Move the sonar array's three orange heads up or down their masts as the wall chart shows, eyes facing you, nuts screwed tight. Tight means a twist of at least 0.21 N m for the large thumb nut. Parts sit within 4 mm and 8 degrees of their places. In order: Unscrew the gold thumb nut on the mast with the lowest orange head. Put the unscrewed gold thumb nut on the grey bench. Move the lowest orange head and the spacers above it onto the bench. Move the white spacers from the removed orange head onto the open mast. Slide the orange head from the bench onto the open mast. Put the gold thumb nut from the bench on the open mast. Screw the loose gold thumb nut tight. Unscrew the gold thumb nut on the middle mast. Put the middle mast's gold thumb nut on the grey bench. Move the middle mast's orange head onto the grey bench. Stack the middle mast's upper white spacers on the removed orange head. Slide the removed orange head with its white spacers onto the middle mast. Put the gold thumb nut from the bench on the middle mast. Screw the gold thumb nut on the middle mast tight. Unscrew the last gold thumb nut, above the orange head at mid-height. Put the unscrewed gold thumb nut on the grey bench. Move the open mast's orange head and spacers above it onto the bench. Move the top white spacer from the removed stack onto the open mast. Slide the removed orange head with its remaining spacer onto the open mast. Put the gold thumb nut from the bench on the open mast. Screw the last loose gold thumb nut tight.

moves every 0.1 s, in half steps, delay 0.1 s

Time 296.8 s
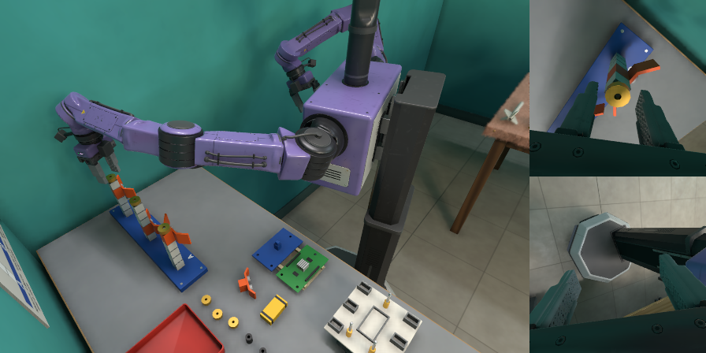C540 R540645520543587477567452444094e589575568 L377644430500600500531500595046e451593391

L561418508
L575414509500498500500
L581414510e525460447
L577420511500498498500e524466458
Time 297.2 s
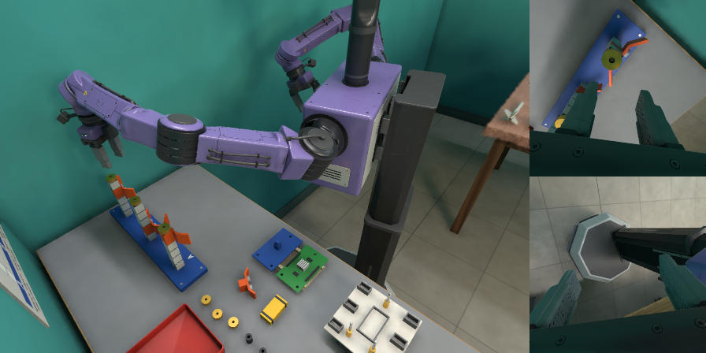C540 R540645520543587477567452444094e589575568 L386630432499600500530500595046e454585383

L563434508500498498500
L545452506
L524474504
hold
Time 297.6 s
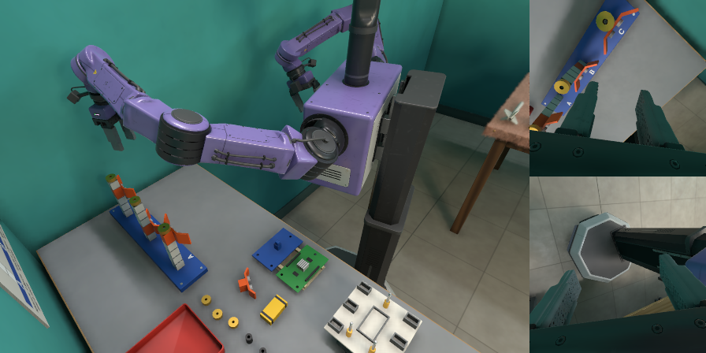C540 R540645520543587477567452444094e589575568 L397618433499600500529500596046e457580377

hold
L500500500
hold
hold
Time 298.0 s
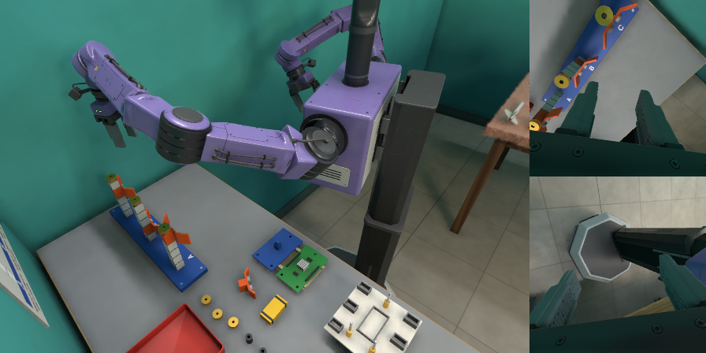C540 R540645520543587477567452444094e589575568 L398617433500600500529500596046e458579377

hold
hold
hold
hold
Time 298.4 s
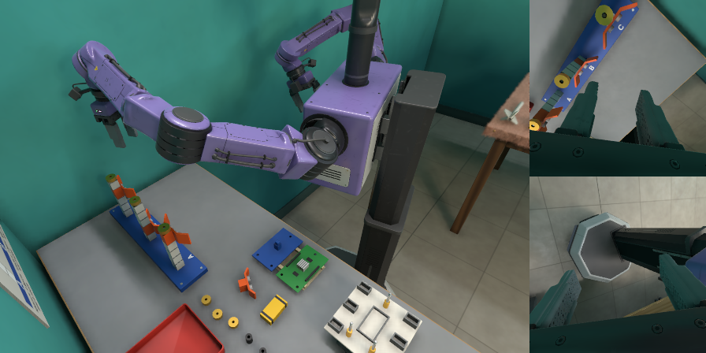C540 R540645520543587477567452444094e589575568 L399617433500600500529500596046e458579377

hold
hold
hold
hold
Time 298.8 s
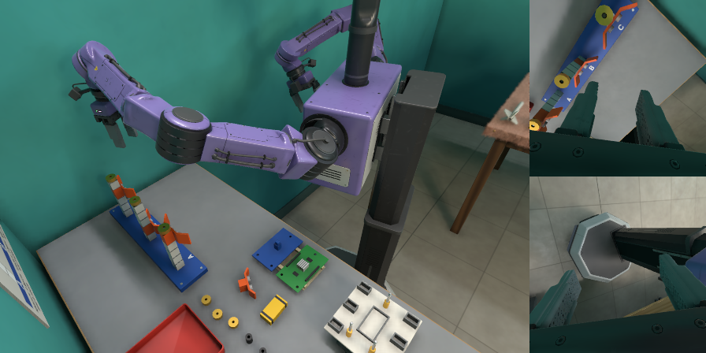C540 R540645520543587477567452444094e589575568 L399617433500600500529500596046e458579377

done
